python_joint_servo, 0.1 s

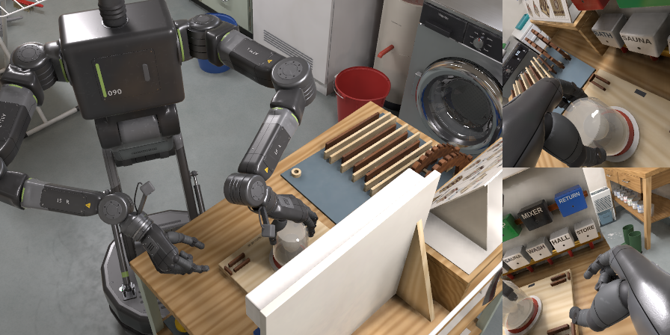R joints 77 27 -92 93 32 -29 119, 556 77 1008, 4 82 -57, 100 -5 0, 30, tips 15 16 124, 15 78 126, 7 44 74, -10 40 66, -21 39 60. L joints 97 31 -109 76 74 -103 134, 543 297 986, -2 0 -100, 3 -100 0, 78, tips 15 -4 124, 21 -96 126, 4 -98 125, -12 -93 122, -28 -103 103. Torso joints 345. Base. Camera 1331 5 2107, -67 17 -72, 27 96 -2
right.servo_j([1.347, 0.472, -1.613, 1.622, 0.564, -0.505, 2.084])
right.gripper.move(0.030)
right.move_thumb(0.015, 0.016, 0.124)
right.move_index(0.015, 0.078, 0.126)
right.move_middle(0.007, 0.044, 0.074)
right.move_ring(-0.010, 0.040, 0.066)
right.move_little(-0.021, 0.039, 0.060)
left.servo_j([1.691, 0.543, -1.900, 1.321, 1.287, -1.804, 2.334])
left.gripper.move(0.078)
left.move_thumb(0.015, -0.004, 0.124)
left.move_index(0.021, -0.096, 0.126)
left.move_middle(0.004, -0.098, 0.125)
left.move_ring(-0.012, -0.093, 0.122)
left.move_little(-0.028, -0.103, 0.103)
torso.move(0.345)
base.move(0.000, 0.000, 0.000)

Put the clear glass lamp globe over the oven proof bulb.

right.move_index(0.015, 0.079, 0.126)
left.servo_j([1.688, 0.543, -1.900, 1.318, 1.284, -1.802, 2.333])
left.gripper.move(0.063)
left.move_thumb(0.015, -0.028, 0.123)
left.move_index(0.021, -0.084, 0.127)
left.move_middle(0.004, -0.089, 0.125)
left.move_ring(-0.011, -0.090, 0.122)
left.move_little(-0.028, -0.104, 0.103)
